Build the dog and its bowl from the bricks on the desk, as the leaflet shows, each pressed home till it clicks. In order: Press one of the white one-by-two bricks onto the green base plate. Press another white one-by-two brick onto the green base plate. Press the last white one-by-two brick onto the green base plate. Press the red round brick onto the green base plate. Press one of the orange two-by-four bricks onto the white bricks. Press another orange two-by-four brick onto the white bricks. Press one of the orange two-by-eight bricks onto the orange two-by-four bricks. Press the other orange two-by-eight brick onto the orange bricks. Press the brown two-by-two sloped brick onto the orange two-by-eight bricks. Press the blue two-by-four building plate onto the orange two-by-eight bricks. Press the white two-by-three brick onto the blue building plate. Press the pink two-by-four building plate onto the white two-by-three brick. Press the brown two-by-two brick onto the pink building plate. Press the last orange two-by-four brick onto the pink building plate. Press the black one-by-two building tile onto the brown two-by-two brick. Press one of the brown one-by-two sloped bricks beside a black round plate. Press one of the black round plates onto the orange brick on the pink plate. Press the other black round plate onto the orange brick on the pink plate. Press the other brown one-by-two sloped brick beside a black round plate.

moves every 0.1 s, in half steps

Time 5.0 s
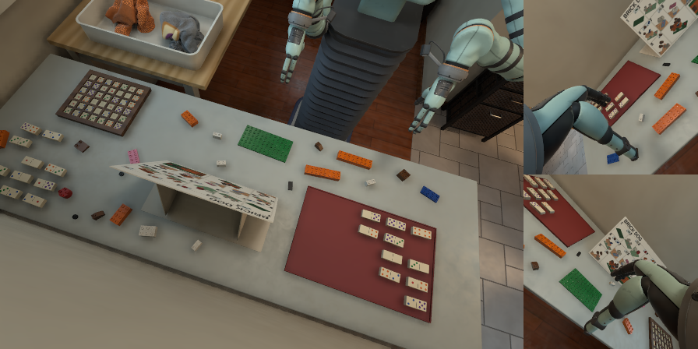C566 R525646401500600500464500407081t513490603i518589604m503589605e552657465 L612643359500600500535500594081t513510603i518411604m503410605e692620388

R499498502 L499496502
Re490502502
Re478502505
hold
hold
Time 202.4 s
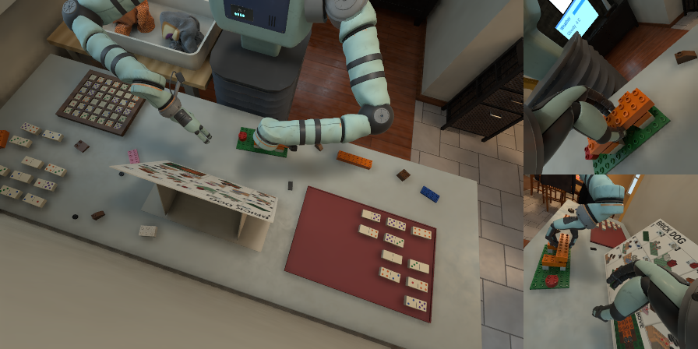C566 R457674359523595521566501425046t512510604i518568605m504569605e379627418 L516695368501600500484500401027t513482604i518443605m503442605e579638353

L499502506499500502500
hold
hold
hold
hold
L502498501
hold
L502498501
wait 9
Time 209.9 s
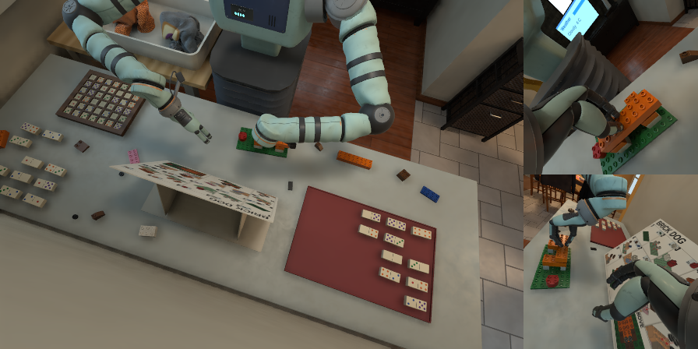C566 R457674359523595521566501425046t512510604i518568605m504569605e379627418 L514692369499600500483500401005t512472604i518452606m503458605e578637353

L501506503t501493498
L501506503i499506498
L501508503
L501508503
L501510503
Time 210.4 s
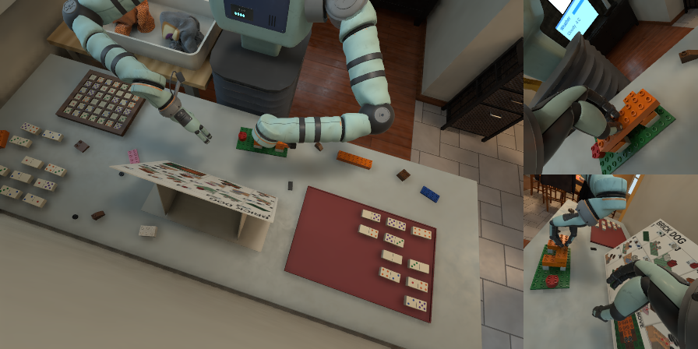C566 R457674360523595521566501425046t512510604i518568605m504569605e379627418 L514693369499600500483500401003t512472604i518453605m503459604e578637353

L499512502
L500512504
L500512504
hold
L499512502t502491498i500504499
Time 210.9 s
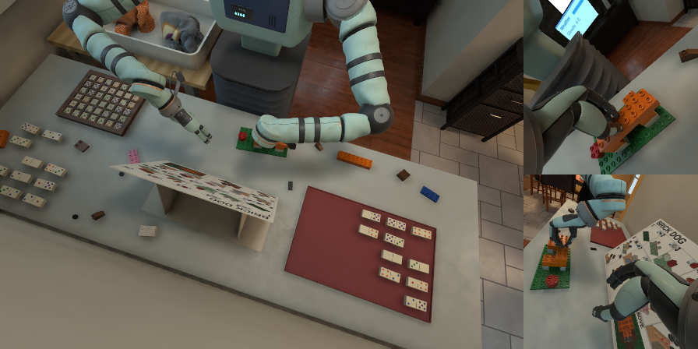C566 R457674360523595521566501425046t512510604i518568605m504569605e379627418 L514694369499600500483500401003t512473604i518455605m503460603e578638353

hold
L501514503t502489497i499506498m500501500
L501516503
L501516503t502488496i499507497
L501518503t502487496i499509497
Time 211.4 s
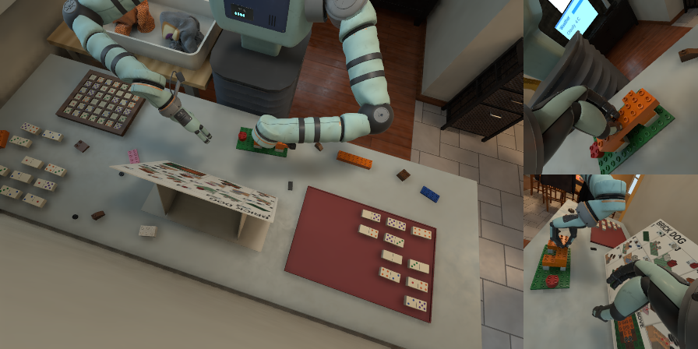C566 R457674360523595521566501425046t512510604i518568605m504569605e379627418 L514694369499600499483499401002t512471604i518454605m503460603e578638353

hold
L500498500500500500500
L499498502
L501500503502500501500
Lt502493498i500506497
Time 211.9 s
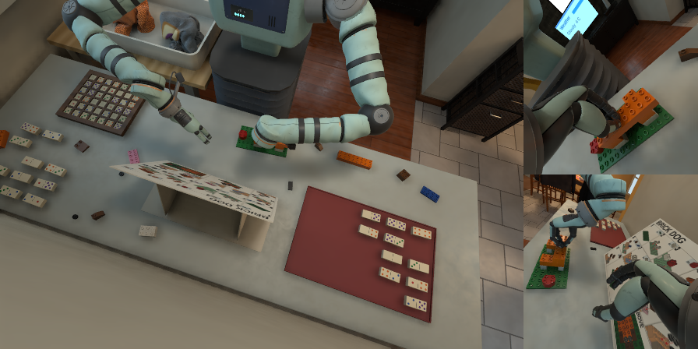C566 R457674359523595521566501425046t512510604i518568605m504569605e379627418 L514694369499600499484499401000t512468603i517459604m503459604e578637353

Lt501498499i500499500m501500500
hold
L501500503
L501500503m500501500
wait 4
L501494503t501498500
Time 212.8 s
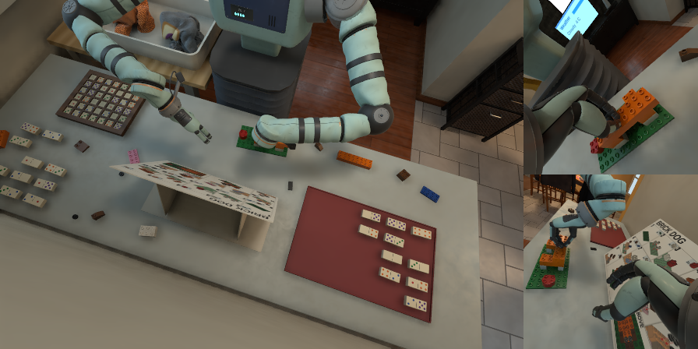C566 R457674359523595521566501425046t512510604i518568605m504569605e379627418 L514694369499600500484500401000t513468603i517458604m504459605e578638353

L501488503
L501478503t501497500i500501500
L501472503t501496499i500503499m500502499
L501498503t500502501i501499501m499499500
Lt500499501i500501501
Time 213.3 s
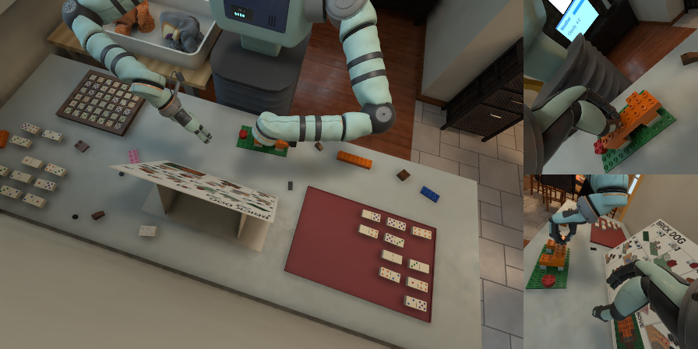C566 R457674359523595521566501425046t512510604i518568605m504569605e379627418 L514691369499600500483500401000t513467604i518457605m503459605e578636352

Li500501501m500499501
Lt500497501
Lt500498500
Lt501495498i500505498m500502499
Lt501498499i500501500m500503498
Lt500510502i500487503m501508490
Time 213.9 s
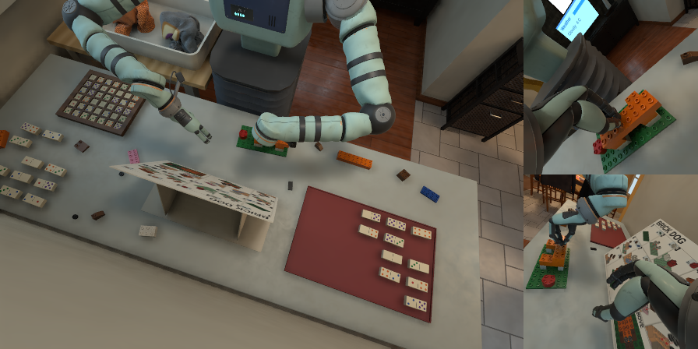C566 R457674359523595521566501425046t512510604i518568605m504569605e379627418 L514691369499600500484500401000t513466604i518457606m503460604e578636352

Lt500523503i498468503m501510476
Lt499536501i497463500m503505465
Lt501530499i496471497m501497470
Lt500524496i496481495
Lm499497494
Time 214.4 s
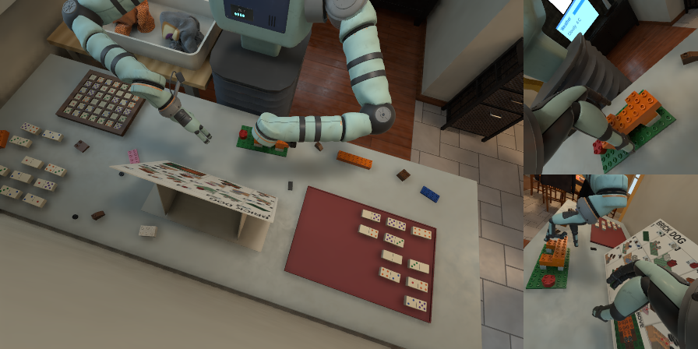C566 R457674359523595521566501425046t512510604i518568605m504569605e379627418 L514691369499600500484500401053t513506605i513416606m506464564e578636352

Lt500507498m499499498
hold
Lt500499500i500501500
L502498501t500493501i500505498
L506498501t500490498i500510490
L513496500t500488493i500509489
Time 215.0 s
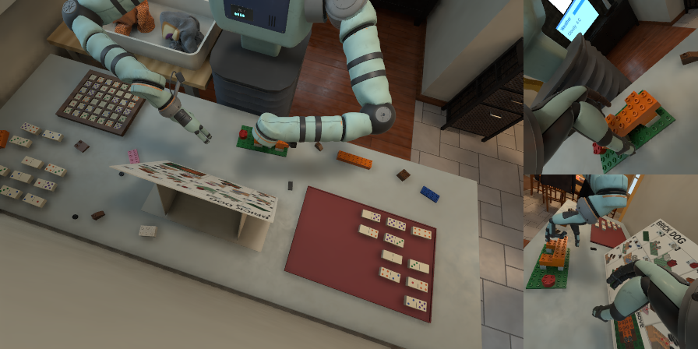C566 R457674359523595521566501425046t512510604i518568605m504569605e379627418 L515691369499600500484500401047t513503604i513423604m505464563e579636352

L518496499t500488487i500509488
L522496499t500490489i500503494
L524496500i500504496
L524496500t500497497i500503499
L522496499t500497499
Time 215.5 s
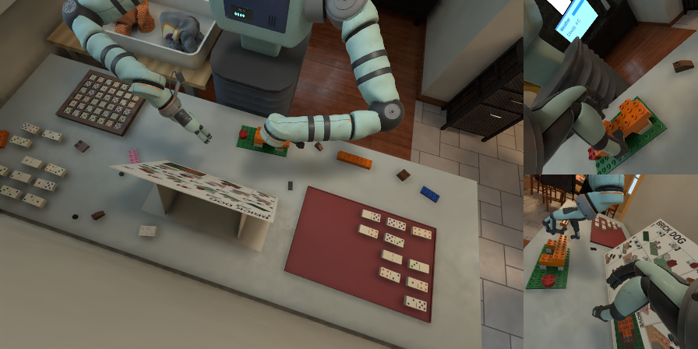C566 R457674359523595521566501425046t512510604i518568605m504569605e379627418 L520691368499600500484500401029t513489591i513432591m505464563e584634354

L516496499i500504499m500500499
L511496501t500500499i500501500
L506496501t500500499
hold
Lt501499500m500500501
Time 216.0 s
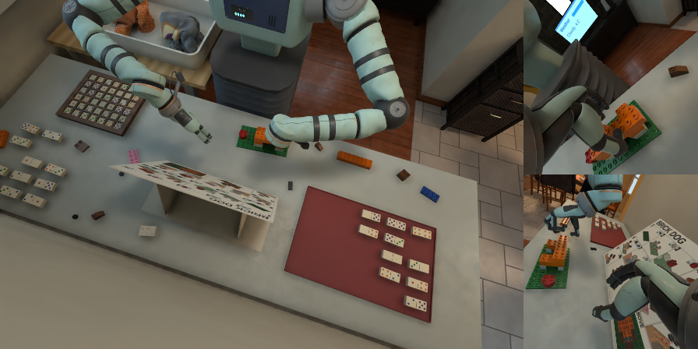C566 R457674359523595521566501425046t512510604i518568605m504569605e379627418 L523691368499600500484500401026t513487590i513435591m505464562e587633354

Lt500499500
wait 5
L504498502i500501500
L513498500
L525498498500502500500t500497500i500504499m500500498
L549498494500504500500t500500501i500501500m500500499
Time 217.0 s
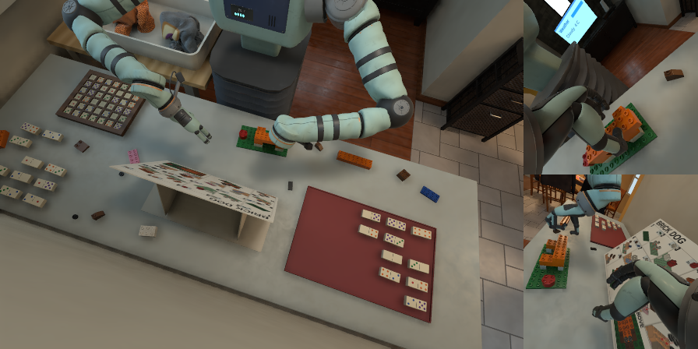C566 R457674359523595521566501425046t512510604i518568605m504569605e379627418 L527691367499600500482500402023t513486590i514437591m505463562e589633355

L573498489500504500500t500497500i500503499
L586498489500506500500t501500500i500499500m500500501
L591500489501506498500
L591498489501506498500
L591498489498506499500
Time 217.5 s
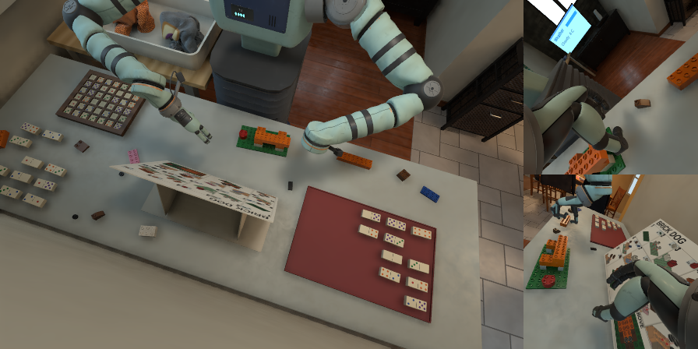C566 R458674359523595521566501425046t512510604i518568605m504569605e379627418 L551691363499600500478500403023t514485590i514436591m505464562e605625364

L589498488498506499500
L591500489499506497500
L588508490496506498500
L583518492493506501500
L580530493488506503500
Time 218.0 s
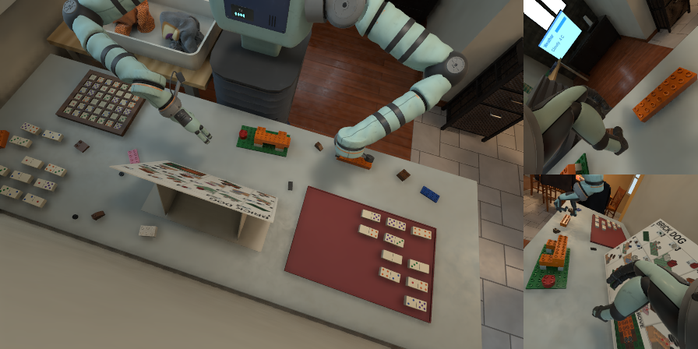C566 R458674359523595521566501425046t512510604i518568605m504569605e379627418 L575694360498600496472496404023t514486590i514436591m505464562e618616375

L580538493486504502500
L578538494486504502500
L571534495485506504500
L549524498488504503500
L528512502491502500500
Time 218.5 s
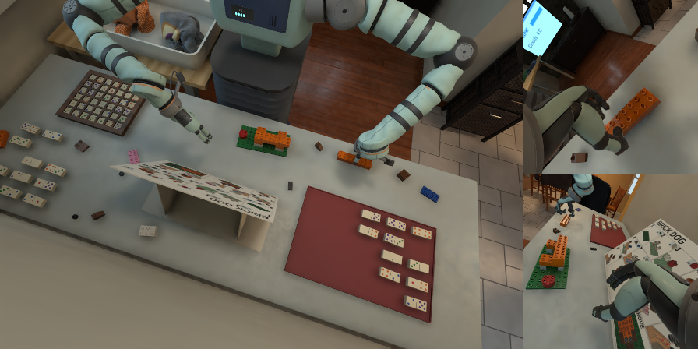C566 R458674359523595521566501425046t512510604i518568605m504569605e379627418 L593704358494599485469484406023t514486590i514436591m505464562e624612384

L513504501
hold
hold
L499496502
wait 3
L497496503
